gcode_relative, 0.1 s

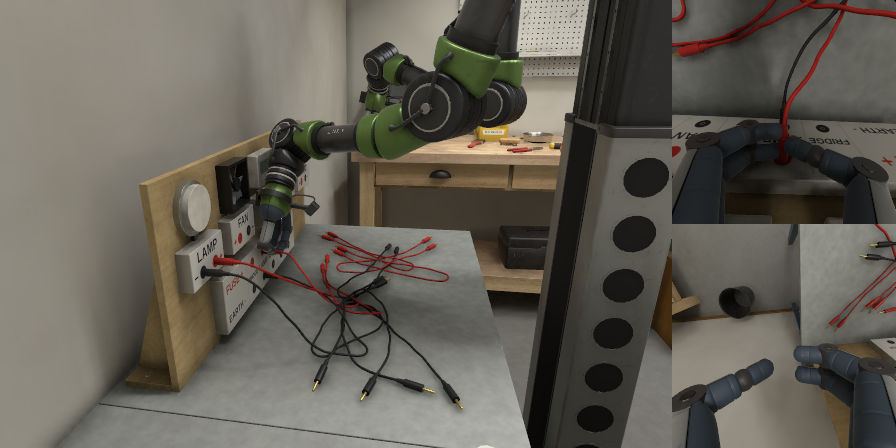R 382 -461 1054, 20 0 -98, 0 100 0, 19, tips 0 -19 129, 12 18 131, -12 18 131. L 516 60 893, 14 0 -99, 5 100 0, 2, tips 0 9 126, 12 -10 130, -12 -11 131. Base. Camera 225 874 1252, 18 -93 -33, -98 -18 -2

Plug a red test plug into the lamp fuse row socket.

T1 G91 G1 X0.0 Y0.0 Z0.0 A0.0 B0.0 C0.0 S19.6
T2 G91 G1 X-1.8 Y0.1 Z-0.1 A0.0 B0.0 C0.0 S0.0
T2 M100 (thumb) 0.0 6.0 4.0
T2 M100 (index) 0.0 -7.0 4.0
T2 M100 (middle) 0.0 -8.0 5.0
